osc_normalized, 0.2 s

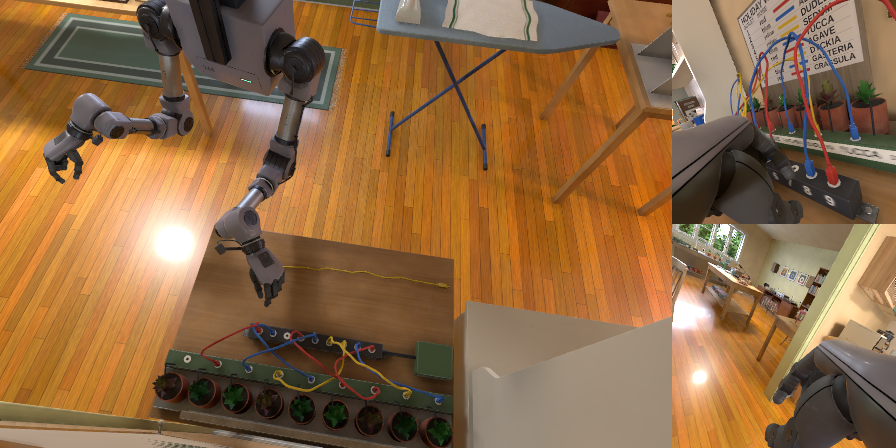R 497 -343 180, 35 -2 -94, 74 -60 29, 10, tips 15 29 124, 22 64 126, 5 43 74, -11 40 66, -27 38 59. L 586 338 96, 45 15 -88, -34 -88 -33, 11, tips 15 -28 125, 22 -65 126, 5 -43 74, -11 -41 66, -27 -38 59. Base. Camera 848 619 1158, -46 -15 -87, -37 93 3

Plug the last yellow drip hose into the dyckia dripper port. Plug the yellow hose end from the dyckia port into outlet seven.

[0.000, 0.000, 0.000, 0.000, 0.000, 0.000, 0.80, 0.000, 0.000, 0.000, 0.000, 0.000, 0.000, 0.000, 0.000, 0.000, 0.000, 0.000, 0.000, 0.000, 0.000, 0.000, -0.029, -0.004, 0.019, 0.062, 0.068, -0.116, 0.77, 0.000, 0.000, 0.000, 0.000, 0.000, 0.000, 0.000, 0.000, 0.000, 0.000, 0.000, 0.000, 0.000, 0.000, 0.000, 0.000, 0.000, 0.000]
